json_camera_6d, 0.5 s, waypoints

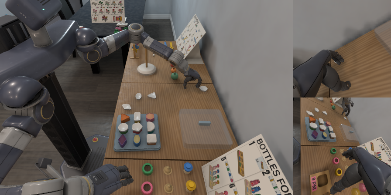R -116 273 510, 2 73 68, 68 -51 53, 96, tips 15 -12 123, 21 106 124, 4 106 125, -13 107 122, -28 104 102. L 280 -69 1055, 3 73 69, -98 15 -12, 62, tips 15 -8 124, 24 -85 125, 6 -85 125, -10 -40 66, -21 -39 60. Camera 759, -2 -73 -68
{"right": {"position": [-0.116, 0.273, 0.510], "rotation": [-0.730, -0.456, 0.509, 0.683, -0.506, 0.526], "gripper": 0.096, "thumb": [0.015, -0.012, 0.123], "index": [0.021, 0.106, 0.124], "middle": [0.004, 0.106, 0.125], "ring": [-0.013, 0.107, 0.122], "little": [-0.028, 0.104, 0.102]}, "left": {"position": [0.280, -0.069, 1.055], "rotation": [0.187, 0.672, -0.717, -0.982, 0.149, -0.117], "gripper": 0.062, "thumb": [0.015, -0.008, 0.124], "index": [0.024, -0.085, 0.125], "middle": [0.006, -0.085, 0.125], "ring": [-0.010, -0.040, 0.066], "little": [-0.021, -0.039, 0.060]}}

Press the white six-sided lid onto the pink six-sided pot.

{"right": {"position": [-0.116, 0.273, 0.510], "rotation": [-0.730, -0.456, 0.509, 0.683, -0.506, 0.527], "gripper": 0.096, "thumb": [0.015, -0.012, 0.123], "index": [0.021, 0.106, 0.124], "middle": [0.004, 0.106, 0.125], "ring": [-0.013, 0.107, 0.122], "little": [-0.028, 0.104, 0.102]}, "left": {"position": [0.382, -0.106, 1.107], "rotation": [0.250, 0.658, -0.710, -0.968, 0.198, -0.156], "gripper": 0.062, "thumb": [0.015, -0.008, 0.124], "index": [0.023, -0.086, 0.125], "middle": [0.006, -0.086, 0.125], "ring": [-0.010, -0.040, 0.065], "little": [-0.021, -0.039, 0.060]}}
